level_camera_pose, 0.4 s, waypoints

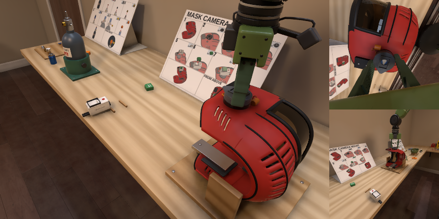R 146 230 365, 0 100 1, -32 1 -95, 51. Camera 462, 0 59 81, 100 -1 0
R537558341500600501468501405051

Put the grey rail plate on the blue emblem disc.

R537559341500600500468500405041
